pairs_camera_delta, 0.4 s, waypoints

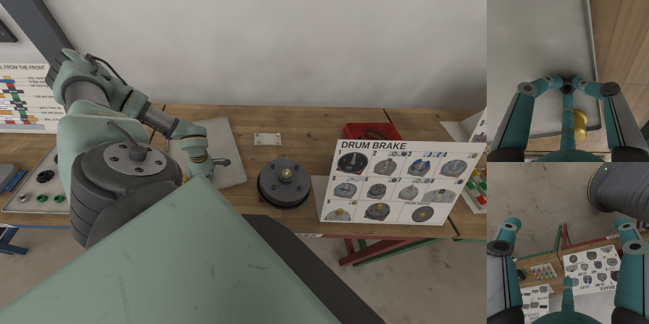R 524 248 92, 0 59 81, -67 -60 44, 142, tips 0 -82 147, 71 41 147, -71 41 147. L -145 70 766, 0 58 81, 49 71 -51, 19, tips 0 16 146, 15 -9 146, -16 -9 147. Base. Head 48 54. Camera 680, 0 -59 -81

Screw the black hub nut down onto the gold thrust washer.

R: position x=+0 y=+0 z=+0 index index_x=+0 index_y=+0 index_z=+0 middle middle_x=+0 middle_y=+0 middle_z=+0 | L: position x=+0 y=-8 z=-12 rotation rx=-0.3 ry=+0.2 rz=+0.6 grip=-14 thumb thumb_x=+0 thumb_y=-11 thumb_z=-6 index index_x=-13 index_y=+8 index_z=-7 middle middle_x=+15 middle_y=+9 middle_z=-8 | base forward=+0 left=+0 turn_left=+0.0
